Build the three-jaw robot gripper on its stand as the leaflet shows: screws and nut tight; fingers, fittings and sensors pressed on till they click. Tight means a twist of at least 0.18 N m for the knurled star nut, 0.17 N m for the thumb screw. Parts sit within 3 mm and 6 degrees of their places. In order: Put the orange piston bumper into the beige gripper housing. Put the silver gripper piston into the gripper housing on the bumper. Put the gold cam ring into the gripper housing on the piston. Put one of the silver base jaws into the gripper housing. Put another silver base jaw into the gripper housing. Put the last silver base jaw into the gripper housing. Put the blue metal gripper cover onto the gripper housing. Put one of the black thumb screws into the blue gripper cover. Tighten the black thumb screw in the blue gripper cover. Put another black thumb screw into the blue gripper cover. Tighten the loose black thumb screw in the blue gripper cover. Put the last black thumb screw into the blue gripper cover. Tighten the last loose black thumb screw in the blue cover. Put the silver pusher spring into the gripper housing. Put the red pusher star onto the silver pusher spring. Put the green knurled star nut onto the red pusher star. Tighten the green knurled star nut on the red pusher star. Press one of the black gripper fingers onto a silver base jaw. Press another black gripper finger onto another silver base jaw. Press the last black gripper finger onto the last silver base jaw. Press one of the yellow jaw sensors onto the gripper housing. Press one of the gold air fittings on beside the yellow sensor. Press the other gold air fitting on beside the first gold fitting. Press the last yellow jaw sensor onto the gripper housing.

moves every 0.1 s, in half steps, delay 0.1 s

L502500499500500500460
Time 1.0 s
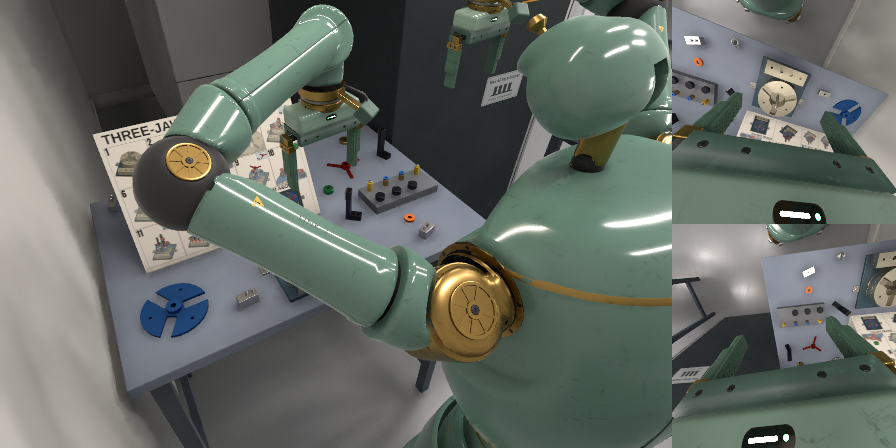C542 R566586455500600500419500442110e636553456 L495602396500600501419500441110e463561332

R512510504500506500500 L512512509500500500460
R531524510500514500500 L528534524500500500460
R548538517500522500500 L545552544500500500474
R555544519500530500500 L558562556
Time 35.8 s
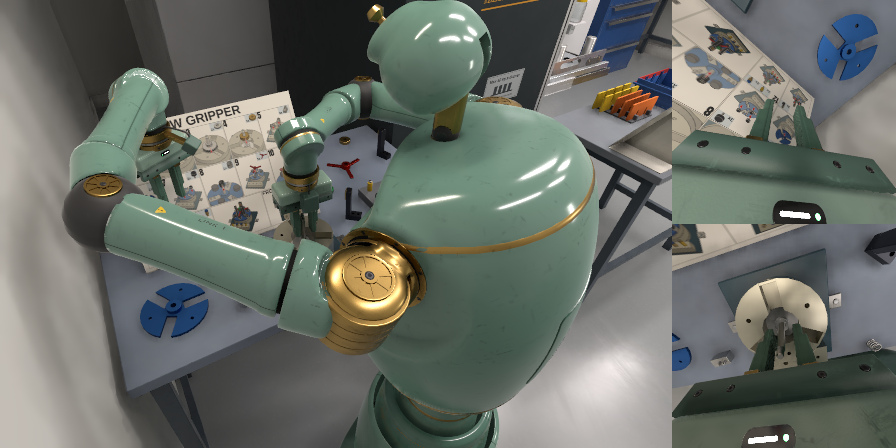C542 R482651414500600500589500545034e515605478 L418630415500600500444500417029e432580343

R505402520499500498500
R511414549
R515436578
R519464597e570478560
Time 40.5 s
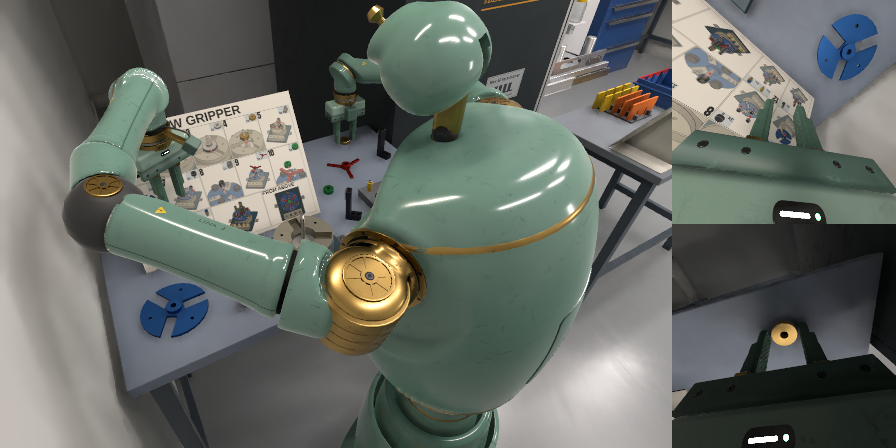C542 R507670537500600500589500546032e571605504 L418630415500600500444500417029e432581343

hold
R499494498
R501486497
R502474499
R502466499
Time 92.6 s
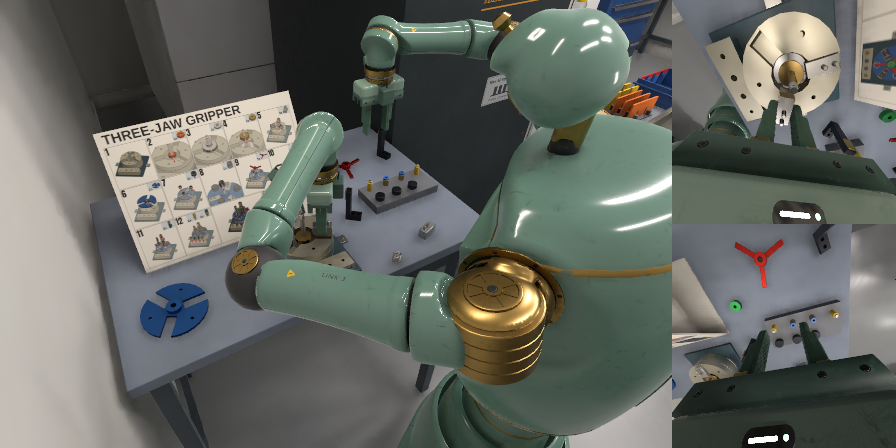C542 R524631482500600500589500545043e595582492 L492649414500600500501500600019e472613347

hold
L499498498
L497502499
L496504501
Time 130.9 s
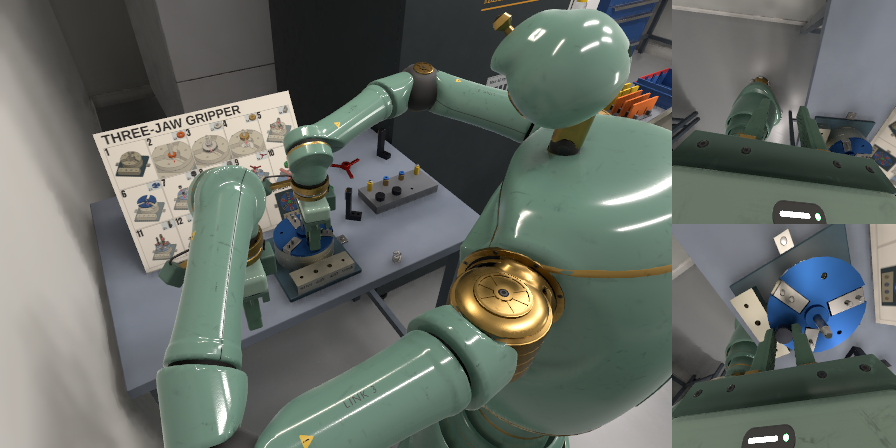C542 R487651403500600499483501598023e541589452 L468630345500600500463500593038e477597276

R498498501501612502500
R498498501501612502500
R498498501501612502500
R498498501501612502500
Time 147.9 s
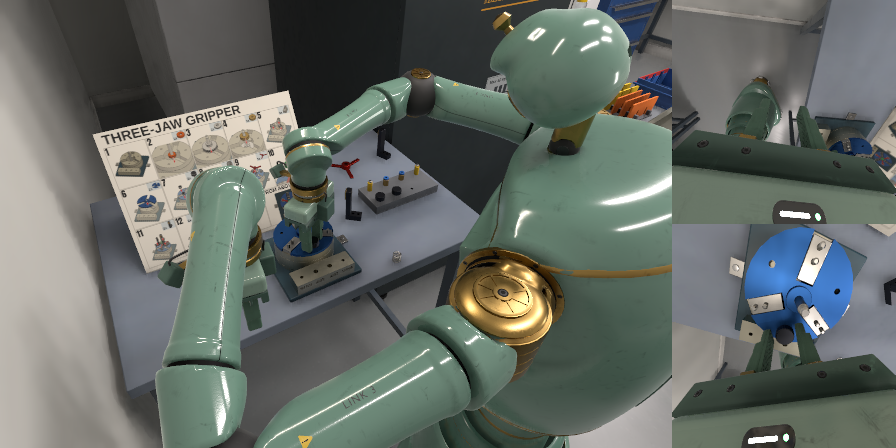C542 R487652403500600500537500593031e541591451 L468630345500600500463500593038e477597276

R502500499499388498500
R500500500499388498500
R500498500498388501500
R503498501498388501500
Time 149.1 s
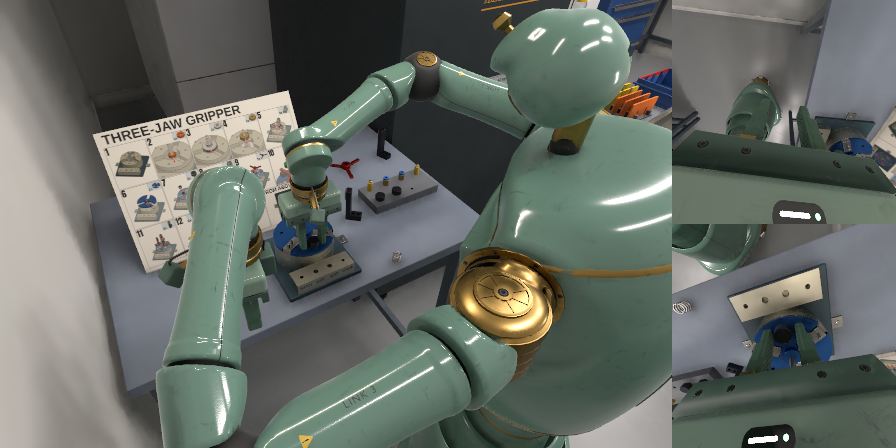C542 R487652403500600500414500448031e541582449 L468630345500600500463500593038e477597276

R503498501500388500500
R502498499500396500500
R500498500500434500500
R500498500499476498500
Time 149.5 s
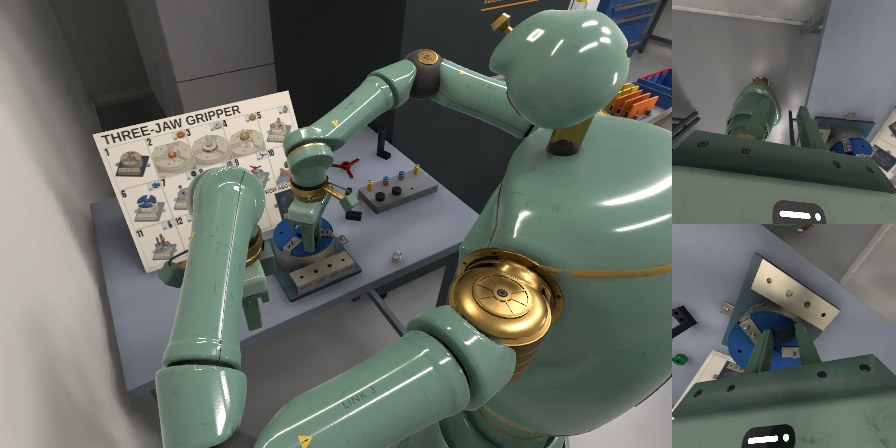C542 R487652403500600500479500402031e542581449 L468630345500600500463500593038e477597276

hold
R502500499500500500500
hold
hold
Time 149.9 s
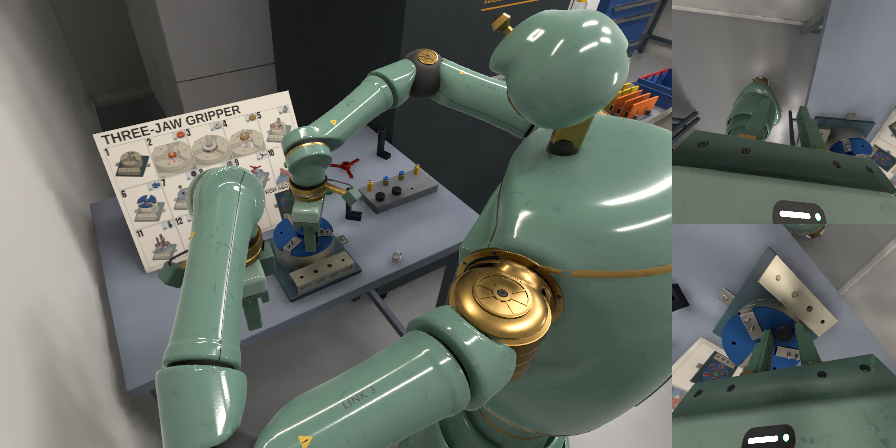C542 R487652403500600500490500401031e541581449 L468630345500600500463500593038e477597276

R500498500500500500469
hold
hold
hold
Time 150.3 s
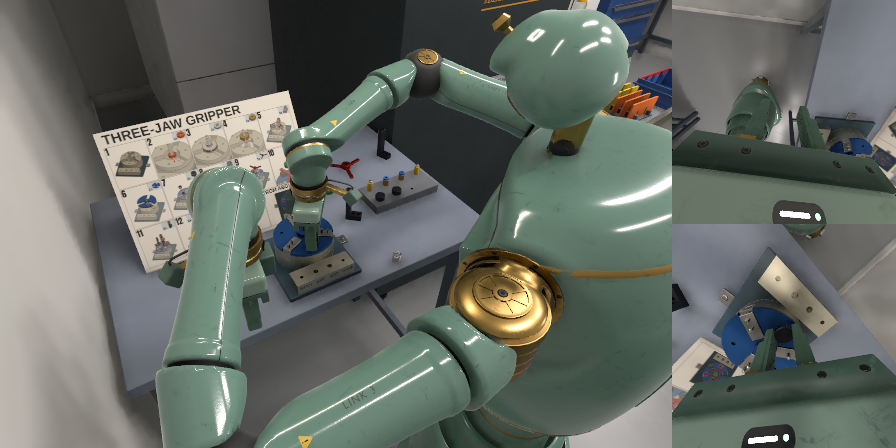C542 R487652403500600500490500400023e541581449 L468630345500600500463500593038e477597276

R500500500500508500500
R500500500500546500500
R500500500500588500500
R500500500500610500500
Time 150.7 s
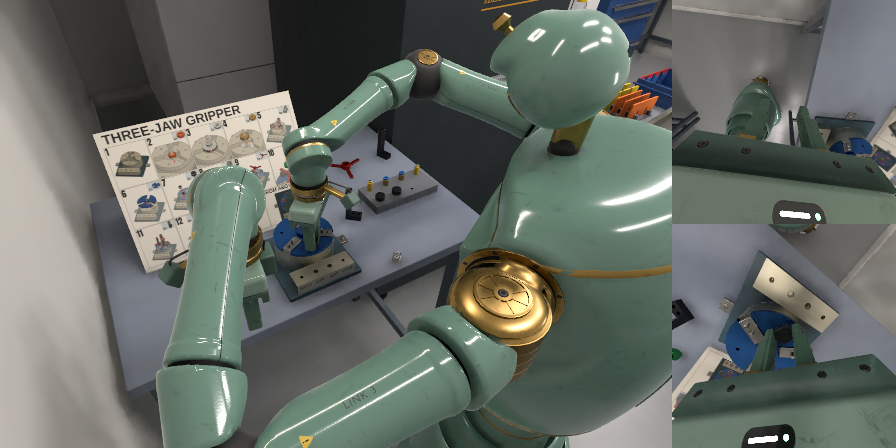C542 R487652403500600500468500405023e541581449 L468630345500600500463500593038e477597276

R500500500500612500500
R500498500500612500500
R500498500502614499500e499516504
R499498498502612499500
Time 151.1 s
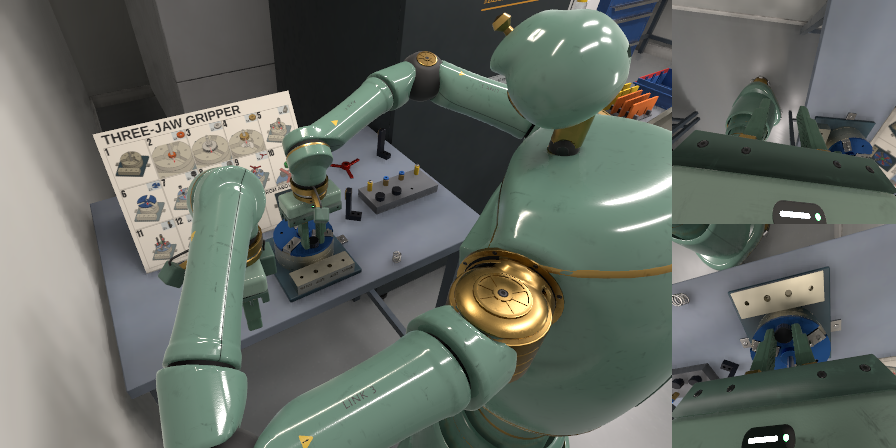C542 R487652404500600499408500460023e541583450 L468630345500600500463500593038e477597276

R499498498500612500500
R499498498501614502500
R499498498501614502500
R499498498500612500500
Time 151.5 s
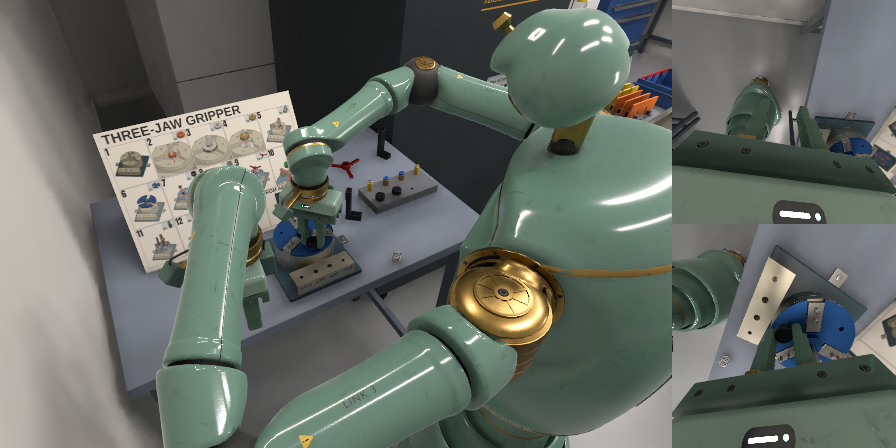C542 R487652404500600500409500541023e541586451 L468630345500600500463500593038e477597276

R497498499500612500500
R497498499502612499500
R497498499503612501500
R497498499501614502500
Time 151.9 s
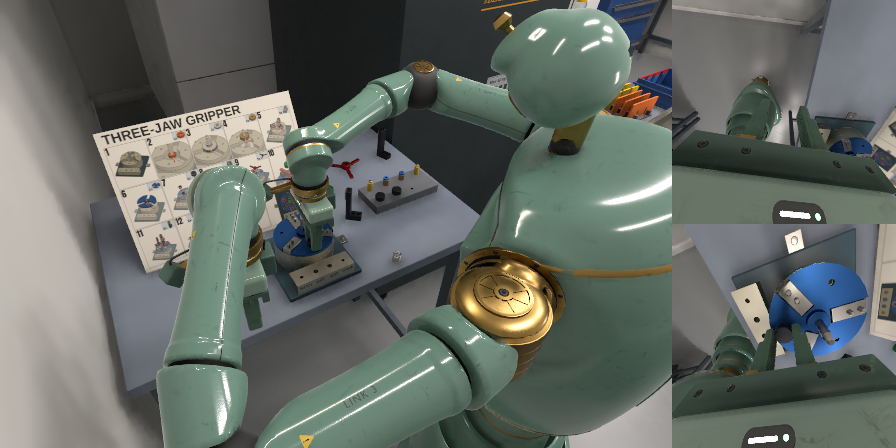C542 R487652403501600500469500595023e541588451 L468630345500600500463500593038e477597276

R497498499501612502500
R497498499501612502500
R498498501501612502500e499522504
R496498501503614501500
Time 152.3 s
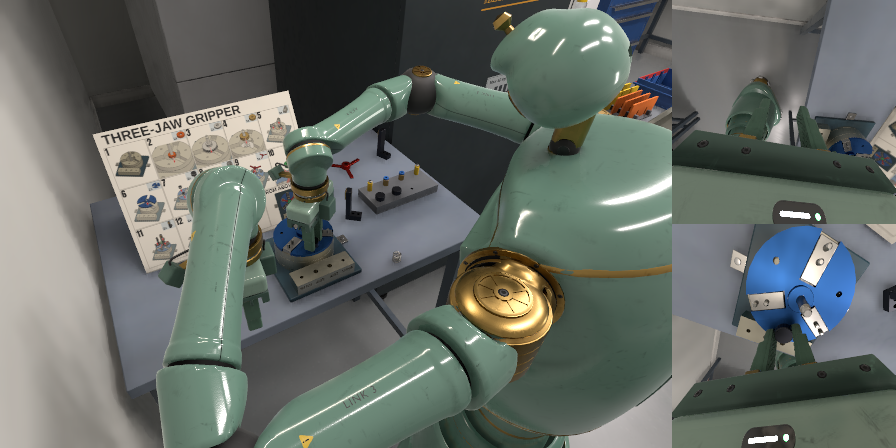C542 R487652403500600499550500587023e541591452 L468630345500600500463500593038e477597276

R496498501503614501500
R498498501503612501500
R498498501501612502500
R498498501500612500500
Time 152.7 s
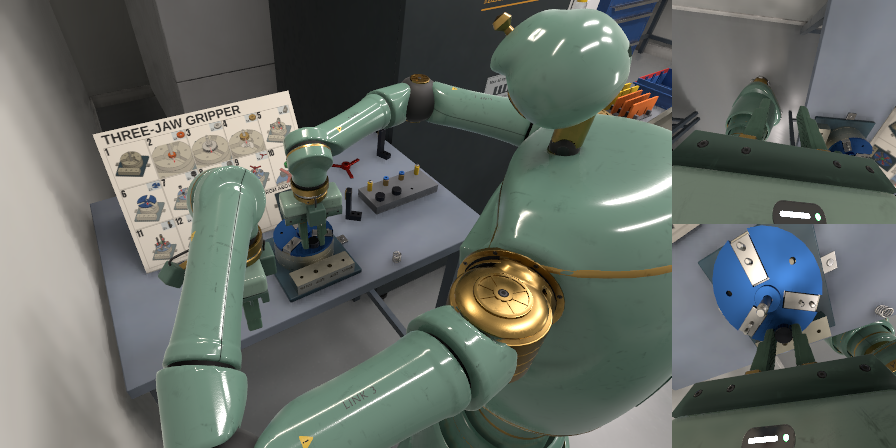C542 R487652403500600500598500522023e541595452 L468630345500600500463500593038e477597276

R498498501500612500500
R498498501500612500500
R498498501500614500500e499528496
R498498501500614500500
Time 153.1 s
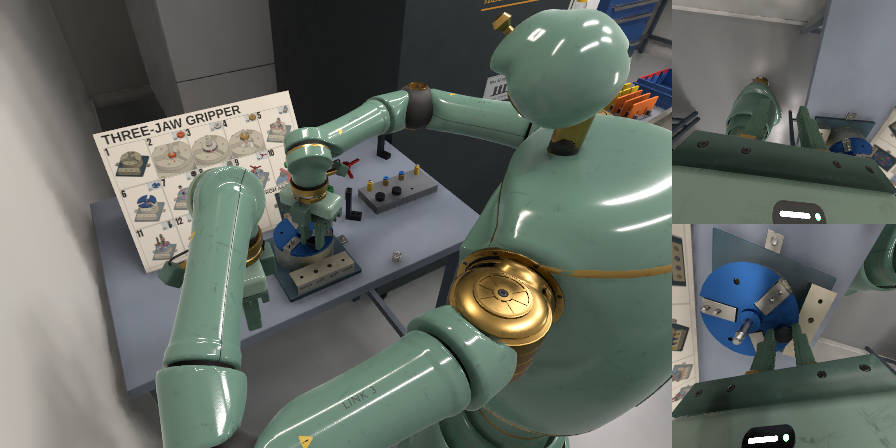C542 R487652403500600500582500442023e541600452 L468630345500600500463500593038e477597276

R498498501501606502500
R500498500500566500500
R500498500500524500500
hold
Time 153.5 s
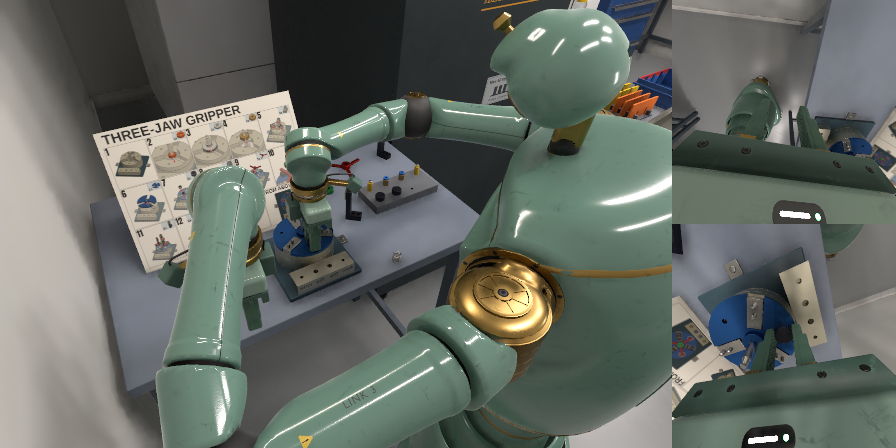C542 R487652403500600500534500406023e541604452 L468630345500600500463500593038e477597276

hold
R500498500500454500515
R500498500500408500508
R500498500500388500500
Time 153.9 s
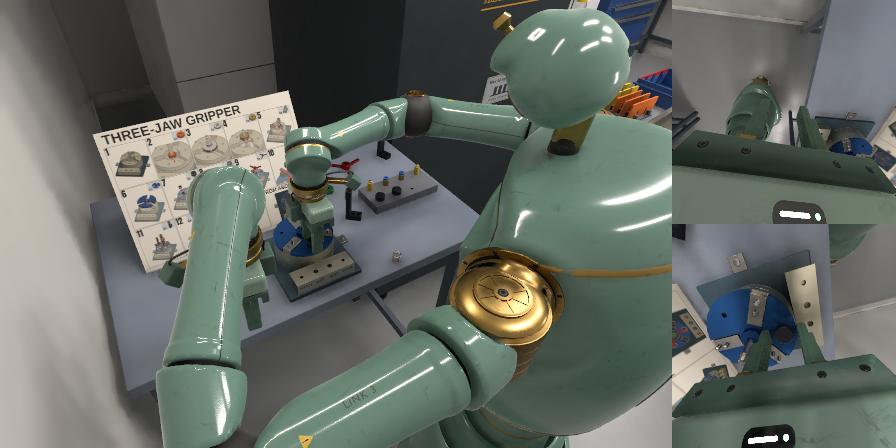C542 R487652403500600500553500415038e541604452 L468630345500600500463500593038e477597276

R502498499500386500500
R502498499500388500500
R502500499500388500500
R500500500500388500500
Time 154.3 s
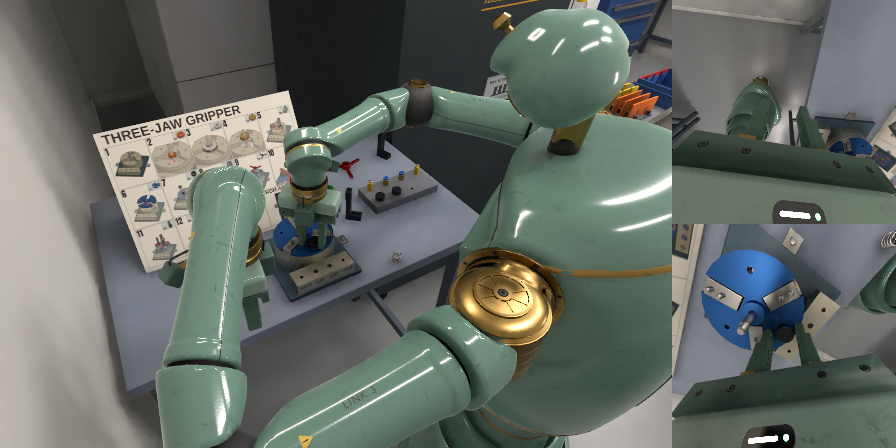C542 R487652403500600500598500483031e541598452 L468630345500600500463500593038e477597276

R500498500500388500500e500486500
R502498499500388500500
R503498501500388500500
R503498501500388500500
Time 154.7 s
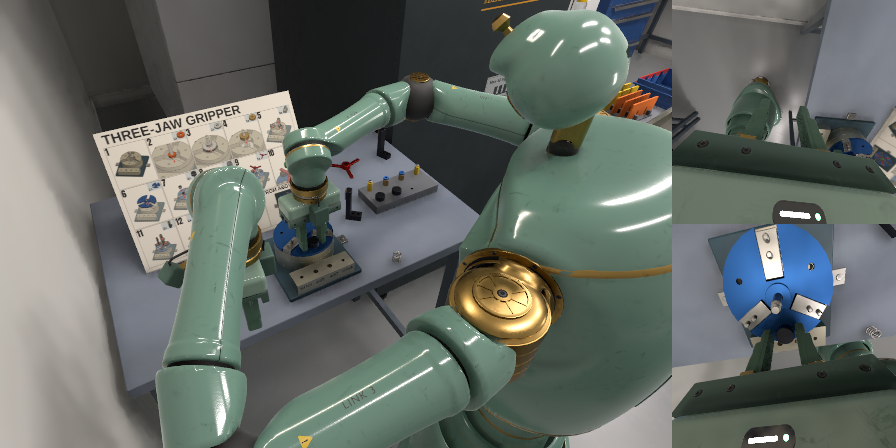C542 R487652403500600500579500561031e541594452 L468630345500600500463500593038e477597276

R502498499500388500500
R500500500500388500500
R500500500500390500500
R502498499499390498500
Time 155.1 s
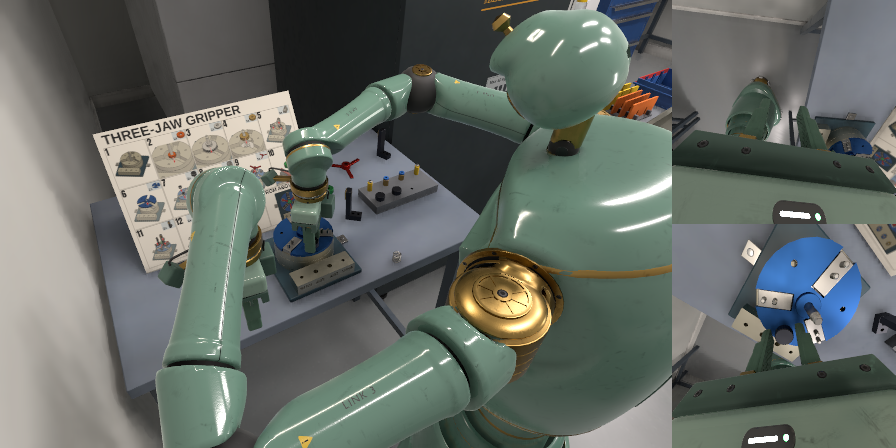C542 R487652403500600500508500600031e541590451 L468630345500600500463500593038e477597276

R502498499499388498500
R500498500498388501500
R500500500498388501500
R502498499500388500500
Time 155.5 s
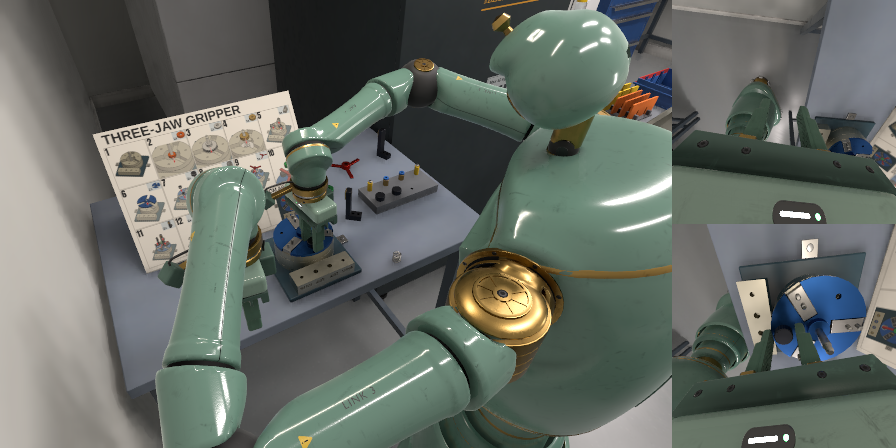C542 R487652403500600500432500574031e541587451 L468630345500600500463500593038e477597276

R502498499500396500500
R502498499500434500500
hold
R500500500500496500500
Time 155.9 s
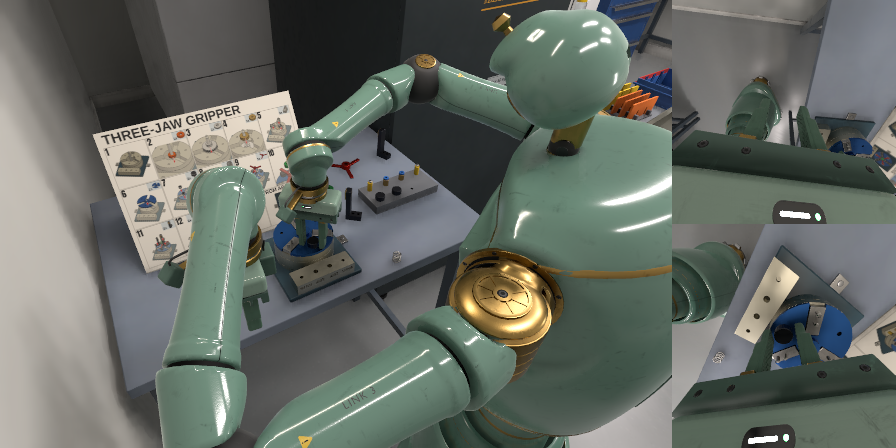C542 R487652403500600500402500522031e541584450 L468630345500600500463500593038e477597276

hold
hold
R502498499500500500469
hold
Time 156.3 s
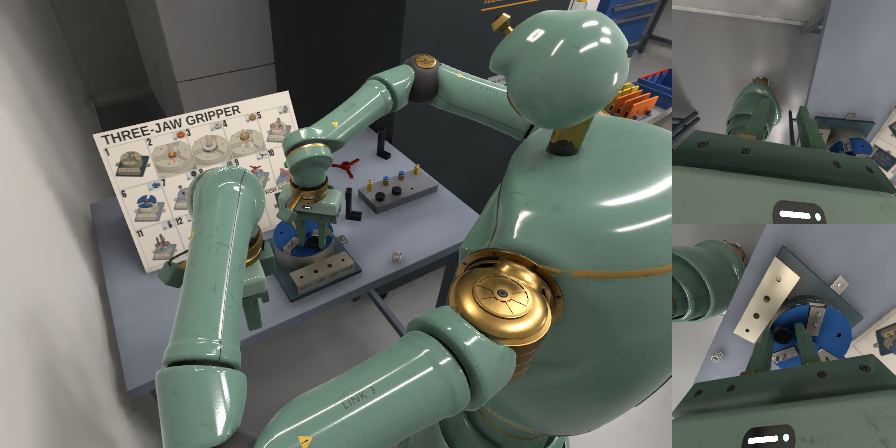C542 R487652403500600500402500522029e541584450 L468630345500600500463500593038e477597276

hold
hold
R500498500500508500500
R498498501500546500500
R498498501500586500500e499516504
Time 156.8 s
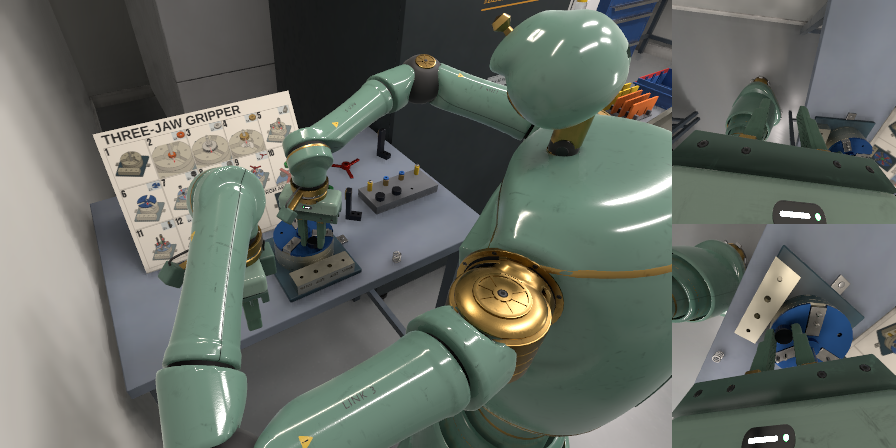C542 R487652403500600500403500523023e541584450 L468630345500600500463500593038e477597276

R500498500500606500500
R500498500500610500500
R500498500501610502500
R500498500501608502500
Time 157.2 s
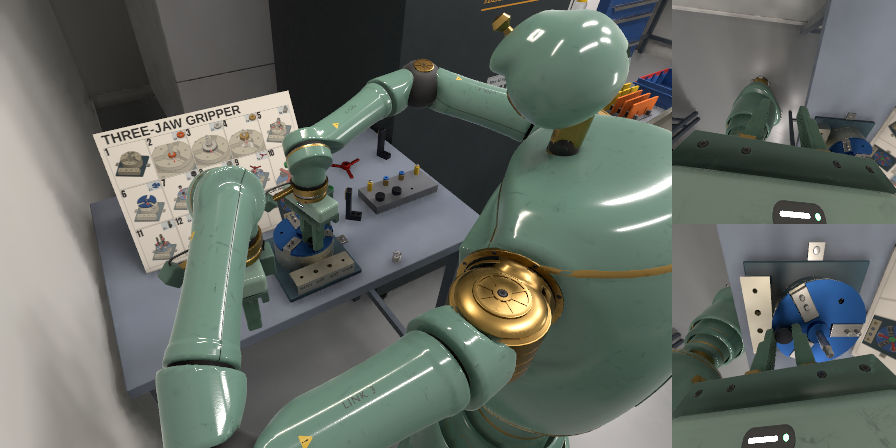C542 R487652403500600500441500581023e541587451 L468630345500600500463500593038e477597276

R500498500500608500500
R500498500500610500500
R500498500500610500500
R500498500500610500500
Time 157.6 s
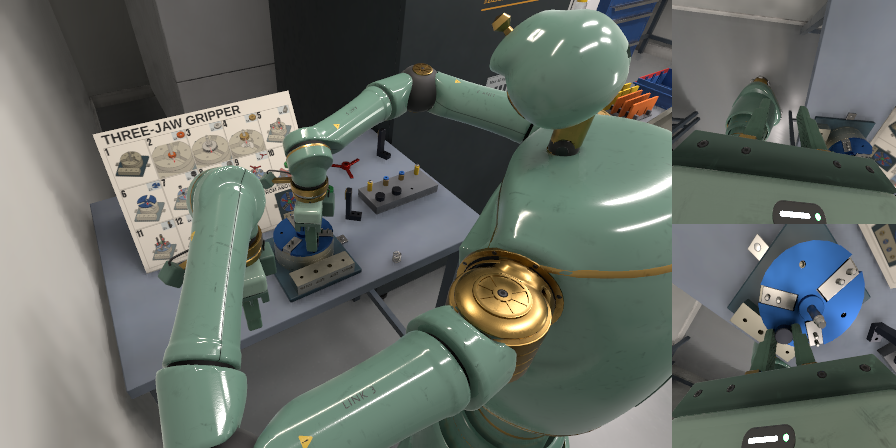C542 R487652403500600499517500598023e541590452 L468630345500600500463500593038e477597276

R500498500502610499500e497522499
R500498500502608499500
R499498498500608500500
R499498498500610500500
